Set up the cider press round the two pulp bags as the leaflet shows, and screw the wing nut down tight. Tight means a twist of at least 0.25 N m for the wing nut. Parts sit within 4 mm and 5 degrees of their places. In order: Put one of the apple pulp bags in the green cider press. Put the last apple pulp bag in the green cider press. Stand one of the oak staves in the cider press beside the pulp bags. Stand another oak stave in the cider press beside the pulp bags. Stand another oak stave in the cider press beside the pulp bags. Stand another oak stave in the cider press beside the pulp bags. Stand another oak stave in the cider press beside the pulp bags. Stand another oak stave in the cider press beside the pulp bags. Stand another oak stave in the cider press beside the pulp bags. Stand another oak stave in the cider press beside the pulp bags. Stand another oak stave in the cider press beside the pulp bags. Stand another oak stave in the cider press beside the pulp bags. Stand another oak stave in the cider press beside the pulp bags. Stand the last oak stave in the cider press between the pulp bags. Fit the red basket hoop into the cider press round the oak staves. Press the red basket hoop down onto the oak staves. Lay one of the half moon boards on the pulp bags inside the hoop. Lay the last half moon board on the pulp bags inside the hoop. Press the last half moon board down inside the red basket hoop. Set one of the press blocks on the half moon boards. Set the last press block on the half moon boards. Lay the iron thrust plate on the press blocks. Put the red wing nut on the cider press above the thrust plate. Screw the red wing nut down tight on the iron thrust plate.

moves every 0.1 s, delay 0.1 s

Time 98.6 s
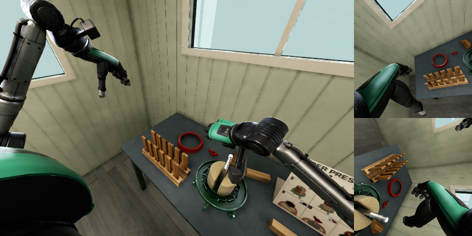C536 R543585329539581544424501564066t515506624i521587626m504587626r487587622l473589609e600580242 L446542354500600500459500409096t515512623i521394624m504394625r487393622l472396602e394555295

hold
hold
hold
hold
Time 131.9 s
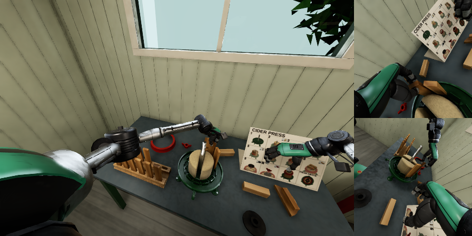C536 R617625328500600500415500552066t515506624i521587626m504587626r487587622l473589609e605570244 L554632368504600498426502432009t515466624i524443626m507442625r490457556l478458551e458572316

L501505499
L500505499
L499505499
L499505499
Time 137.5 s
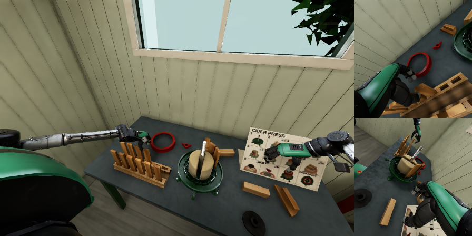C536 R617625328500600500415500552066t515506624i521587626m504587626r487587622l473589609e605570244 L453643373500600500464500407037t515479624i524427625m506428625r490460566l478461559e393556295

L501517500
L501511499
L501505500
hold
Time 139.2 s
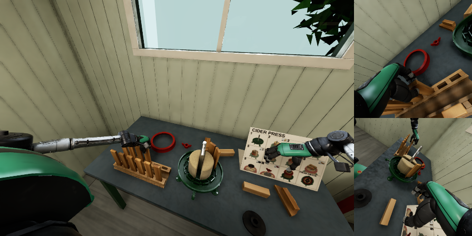C536 R617625328500600500415500552066t515506624i521587626m504587626r487587622l473589609e605570244 L453651373500600500464500407013t515467625i524440625m506439625r490460566l478461559e396559296

Lt500498500i499501500m501500500
Lt500490496i499503498m500503498r500500499
Lt501482493i498507497m499506496r500500497l501499498
Lt502479491i498510496m499510495
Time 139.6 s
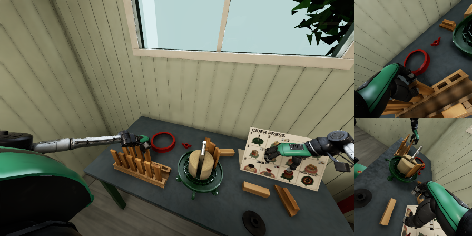C536 R617625328500600500415500552066t515506624i521587626m504587626r487587622l473589609e605570244 L453651373500600500464500407010t515465624i524441625m507440625r490460565l479461559e396559296

Lt502480493r500500497l501499497
Lt502481493i498511496r500500497
Lr500500497l500500498
Lm499509496r500500497l500500498
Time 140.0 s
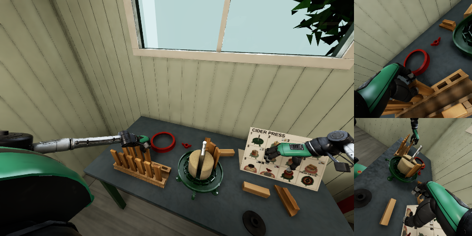C536 R617625328500600500415500552066t515506624i521587626m504587626r487587622l473589609e605570244 L453651373500600500464500407009t515464624i523441625m506441624r490460561l479460556e396559296

hold
Lr500499497l500499498
L500495500
L500487500l500499498
L499477501r499499498l500499498
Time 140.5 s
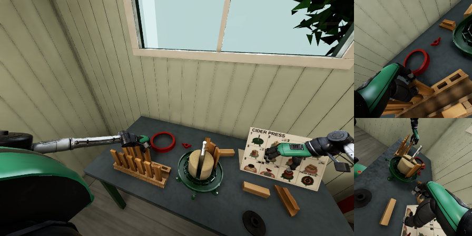C536 R617625328500600500415500552066t515506624i521587626m504587626r487587622l473589609e605570244 L453651373500600500464500407009t515464624i523441625m506441624r490459558l479459553e396559296

L499470501
L500467500
L500468499r500498499
L503470501
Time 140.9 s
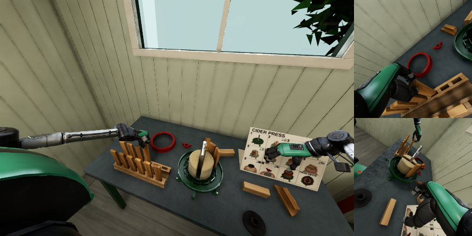C536 R617625328500600500415500552066t515506624i521587626m504587626r487587622l473589609e605570244 L453639374500600500464500407009t515464624i523441625m506441624r490458556l478458551e392553294

L508474502
L518481503
L530488506
L539494507
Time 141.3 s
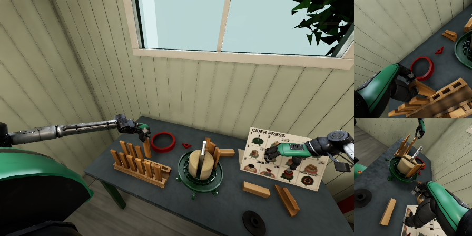C536 R618625328500600500415500552066t515506624i521587626m504587626r487587622l473589609e605570244 L457628374500600500464500407009t515464624i523441625m506441624r490457555l478458551e392550294

L543496508500500499500
L543496508
L542495508e526515520
L543495508
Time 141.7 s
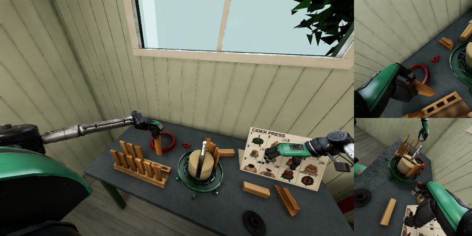C536 R617625328500600500415500552066t515506624i521587626m504587626r487587622l473589609e605570244 L477626378501600500464500407009t515464624i523441625m506441624r490457555l478458551e404560304

L543495509
L543496509
L543496508501499500500
L542495507
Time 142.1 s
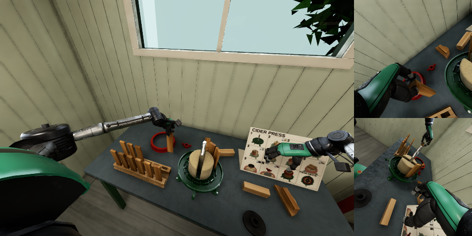C536 R617625328500600500415500552066t515506624i521587626m504587626r487587622l473589609e605570244 L493624381501600500464500407009t515464624i523441625m506441624r490457555l478458551e414565310

L542494507501500499500
L542495507
L542496507
L541496508e539499510
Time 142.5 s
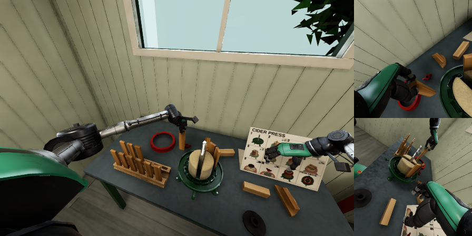C536 R617625328500600500415500552066t515506624i521587626m504587626r487587622l473589609e605570244 L514622384501600500465501406009t515464624i523441625m506441624r490457555l478458551e435569316

L542496508
L542497506501499499500
L542498502
L539501496
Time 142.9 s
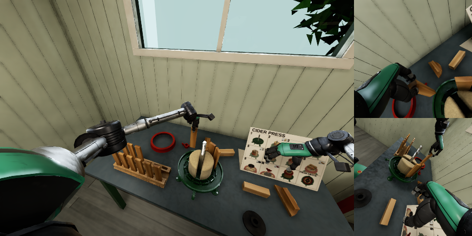C536 R617625328500600500415500552066t515506624i521587626m504587626r487587622l473589609e605570244 L530621387502600500465501406009t515464624i523441625m506441624r490457555l478458551e448568318

L535505489
L525507485
L512506484
L502506484
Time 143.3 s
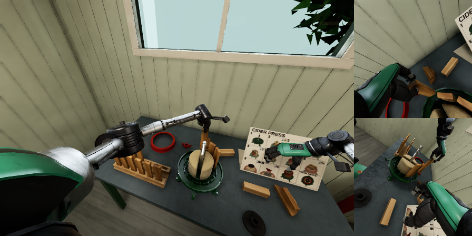C536 R617625328500600500415500552066t515506624i521587626m504587626r487587622l473589609e605570244 L545623383502600501465501406009t515464624i523441625m506441624r490457555l478458551e461569317

L496506485e489503500
L495505488
L496503491
L499502494
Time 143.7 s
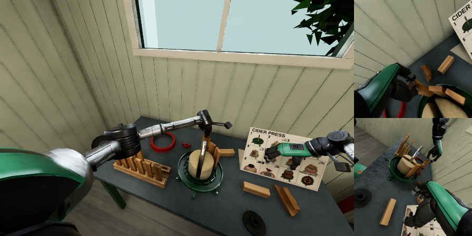C536 R618625328500600500415500552066t515506624i521587626m504587626r487587622l473589609e605570244 L545625377502600501465502406009t515464624i523441625m506441624r490457555l478458551e458571317

hold
L500500499
hold
hold
hold
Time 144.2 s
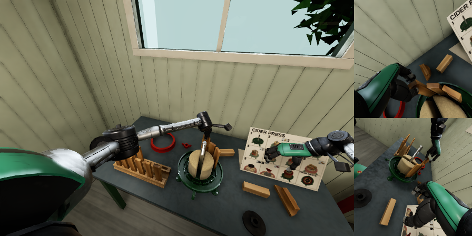C536 R617625328500600500415500552066t515506624i521587626m504587626r487587622l473589609e605570244 L544626376502600501465502406009t515464624i523441625m506441624r490457555l478458551e457571316

hold
L500501499
L499503498500499500500
L499505497
L499505497501499500500
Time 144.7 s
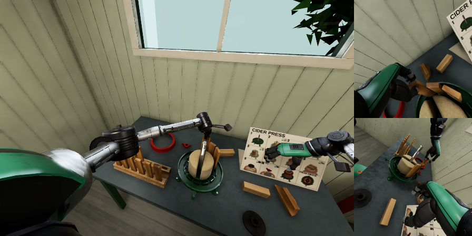C536 R617625328500600500415500552066t515506624i521587626m504587626r487587622l473589609e605570244 L544627375502600501466502406009t515464624i523441625m506441624r490457555l478458551e457572316

L499504498
L499505499
L499505500
L500505499
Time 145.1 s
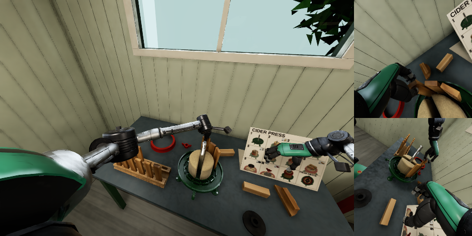C536 R617625328500600500415500552066t515506624i521587626m504587626r487587622l473589609e605570244 L544629375502600502467502406009t515464624i523441625m506441624r490457555l478458551e456573316

L500504500
L500504500
L500504500
L500505500
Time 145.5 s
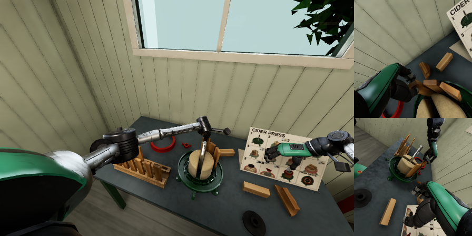C536 R617625328500600500415500552066t515506624i521587626m504587626r487587622l473589609e605570244 L544631375502600502467502406009t515464624i523441625m506441624r490457555l478458551e457574315

L500505500
L500505500
L500505500
L499504500
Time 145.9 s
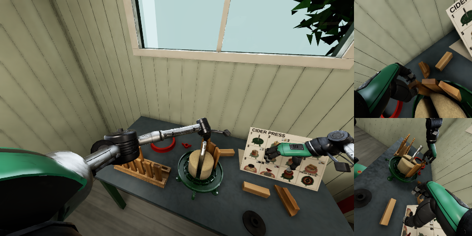C536 R617625328500600500415500552066t515506624i521587626m504587626r487587622l473589609e605570244 L544634375502600502467502406009t515464624i523441625m506441624r490457555l478458551e458574315

L500505499
L500506499
L500504499
L500500500
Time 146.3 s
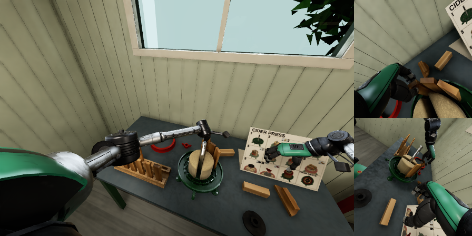C536 R617625328500600500415500552066t515506624i521587626m504587626r487587622l473589609e605570244 L544636375502600502467502406009t515464624i523441625m506441624r490457555l478458551e458575314

hold
hold
L499500500
hold
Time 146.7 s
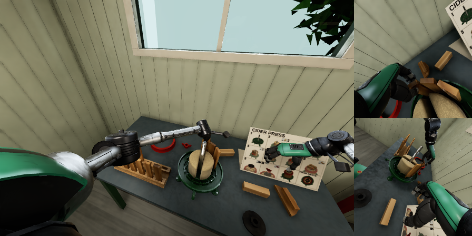C536 R617625328500600500415500552066t515506624i521587626m504587626r487587622l473589609e605570244 L544636375502600502467502406009t515464624i523441625m506441624r490457555l478458551e458575314

hold
Lt501483494i499510497
Lt501492498i500505499m500504499
Lt500501500i499500500m500499500
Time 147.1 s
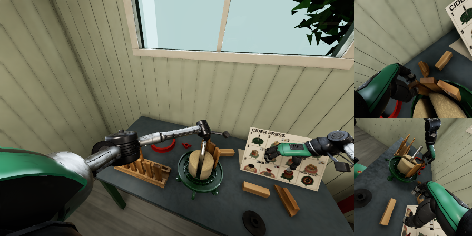C536 R617625328500600500415500552066t515506624i521587626m504587626r487587622l473589609e605570244 L544636375502600502467502406009t515465624i524441625m506441625r490457555l478458551e458575314

Li499499500
Lt500501500i500498500m500498500
Lt500501500i500498500m500498500
Lt500503500i500496500m500497500
Lt500510500i500491500m500491500r500501502l500501501
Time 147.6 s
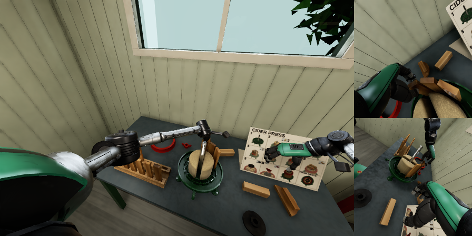C536 R617625328500600500415500552066t515506624i521587626m504587626r487587622l473589609e605570244 L544636375502600502467502406014t515467624i523438625m506438625r490457555l478458551e458575314

Lt500511500i500490500m500491500r500502506l501502505
Lr500502504l500502504
Lm500497501r500501507l501502504
Lr500501505l501502503
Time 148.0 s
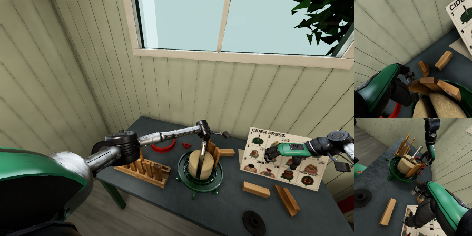C536 R617625328500600500415500552066t515506624i521587626m504587626r487587622l473589609e605570244 L544636375502600502467502406035t515478624i523428625m506429625r490459560l478460555e458575314

Lr500501505
L500495500r500500502l500500502
L500489499r500500501
L499482500
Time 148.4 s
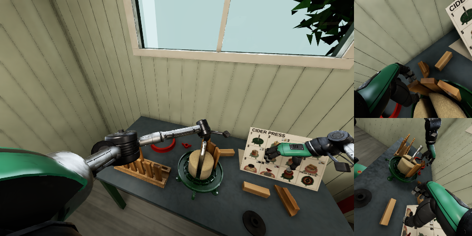C536 R617625328500600500415500552066t515506624i521587626m504587626r487587622l473589609e605570244 L544635375502600502467502406036t514479624i523428625m506428626r490460566l479462558e458575314

L498476500l500499501
L498480501
L499491500
L500498499500500501500
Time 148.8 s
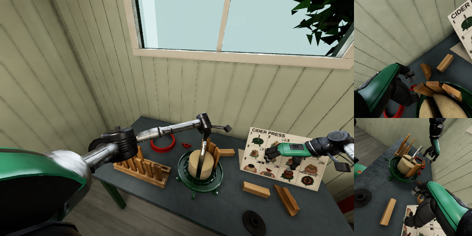C536 R617625328500600500415500552066t515506624i521587626m504587626r487587622l473589609e605570244 L544627375502600502467503406036t514479624i523428625m506428626r490460566l479461559e456573316

L500500500
hold
L494496503
L485489508
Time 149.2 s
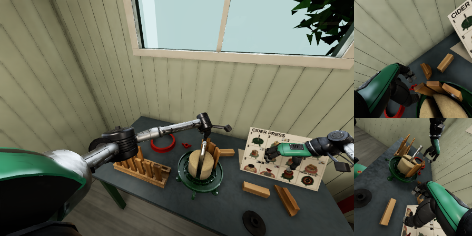C536 R617625328500600500415500552066t515506624i521587626m504587626r487587622l473589609e605570244 L543626375501600502467502406036t514479624i523428625m506428626r490460566l479461559e456572316

L474489510
L465494509
L459500506499500500500e464496499
L456501502499501500500
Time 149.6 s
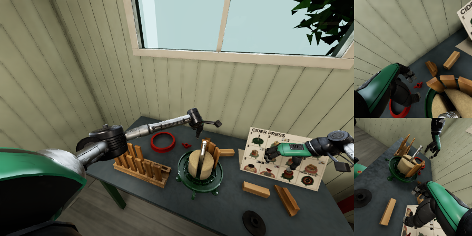C536 R617625328500600500415500552066t515506624i521587626m504587626r487587622l473589609e605570244 L531623379501600502467502406036t514479624i523428625m506428626r490460566l479461559e447571317

L455502500
L455504498
L456502499
L455502499
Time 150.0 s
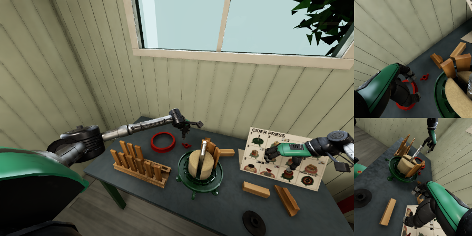C536 R617625328500600500415500552066t515506624i521587626m504587626r487587622l473589609e605570244 L511624379501600502466502406036t514479624i523428625m506428626r490460566l479461559e429570314

L455501500499501501500
L456501500
L457502500e469485488
L457503500
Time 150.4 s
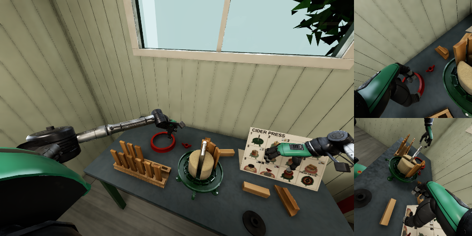C536 R617625328500600500415500552066t515506624i521587626m504587626r487587622l473589609e605570244 L492625379501600501465501406036t514479624i523428625m506428626r490460566l479461559e414566309

L456502500
L455501499499500500500
L455502499
L456503499
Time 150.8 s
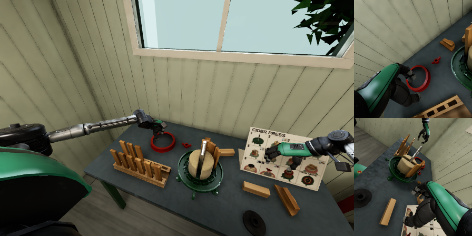C536 R618624328500600500415500552066t515506624i521587626m504587626r487587622l473589609e605570244 L472626379501600501465501406036t514479624i523428625m506428626r490460566l479461559e402559303

L456504499
L457506499500501500500
L459511499
L460515499
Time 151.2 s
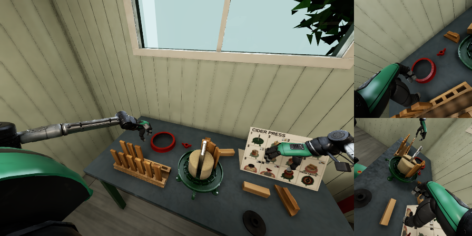C536 R617624328500600500415500552066t515506624i521587626m504587626r487587622l473589609e605570244 L453628379501600501464501407036t514479624i523428625m506428626r490460566l479461559e393552296

L465519499499500501500
L472522499
L484523500
L494525500
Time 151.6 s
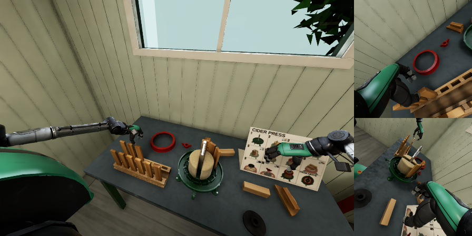C536 R617624328500600500415500552066t515506624i521587626m504587626r487587622l473589609e605570244 L440637379500600500464500407036t514479624i523428625m506428626r490460566l479461559e391550293

L500525500
L502524499
L501519499
L500514500
